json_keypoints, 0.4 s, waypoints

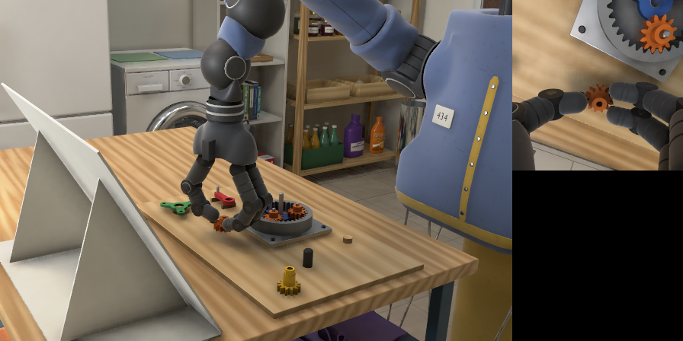R 750 40 40, 0 0 -100, -43 90 0, 22, tips 0 -23 159, 15 21 160, -15 21 160. Camera 1212 891 450, -50 -81 -31, -86 51 3
{"arm": {"points": [750.3, 39.2, 159.7, 759.3, 20.8, 39.7, 741.4, 58.3, 39.8], "thumb": [0.0, -22.8, 158.5], "index": [15.2, 21.3, 160.4], "middle": [-15.2, 21.3, 160.0]}}

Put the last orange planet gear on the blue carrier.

{"arm": {"points": [710.5, 28.8, 227.0, 720.4, 22.4, 106.9, 697.9, 36.1, 107.2], "thumb": [0.0, -18.9, 156.7], "index": [15.2, 18.8, 159.1], "middle": [-15.2, 18.2, 158.9]}}
